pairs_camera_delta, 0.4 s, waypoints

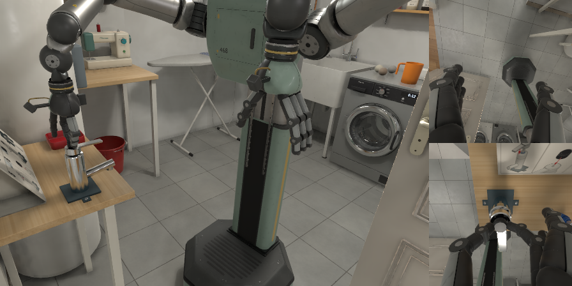R -420 -9 866, -5 90 44, -68 -35 65, 19, tips 0 -19 144, 23 79 144, 0 17 146, -23 79 145. L 114 -24 608, -5 90 44, -73 -33 60, 126, tips 0 76 145, 23 -74 147, 0 -74 147, -23 -74 147. Base. Camera 573, 5 -90 -44

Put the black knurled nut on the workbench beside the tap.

R: position x=+1 y=-2 z=-2 rotation rx=+1.7 ry=-28.2 rz=-13.7 grip=-15 thumb thumb_x=+0 thumb_y=+23 thumb_z=-10 index index_x=+0 index_y=+0 index_z=+0 middle middle_x=+0 middle_y=-32 middle_z=-17 ring ring_x=+0 ring_y=+0 ring_z=+0 | L: position x=+0 y=+0 z=+0 | base forward=+0 left=+0 turn_left=+0.0
